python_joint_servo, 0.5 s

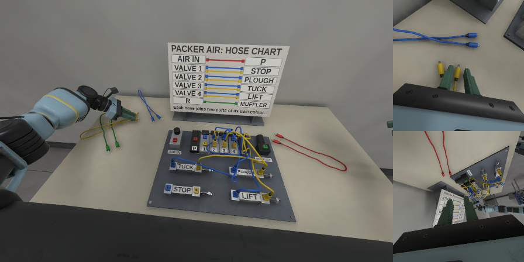R joints 102 84 -70 75 134 -88 -77, 464 -519 251, 26 70 -67, -94 35 0, 25. L joints 94 42 -82 36 129 -67 94, 657 396 32, 28 -59 -76, -91 -42 0, 26. Torso joints 436. Base. Head 5 50. Camera 175 7 522, 64 6 -76, 9 -100 0
right.servo_j([1.775, 1.473, -1.214, 1.303, 2.331, -1.540, -1.348])
right.gripper.move(0.025)
left.servo_j([1.646, 0.740, -1.438, 0.629, 2.243, -1.171, 1.641])
left.gripper.move(0.026)
torso.move(0.436)
base.move(0.000, 0.000, 0.000)
head.move(0.094, 0.870)

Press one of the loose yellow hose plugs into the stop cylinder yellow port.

left.servo_j([1.620, 0.697, -1.420, 0.545, 2.249, -1.186, 1.583])
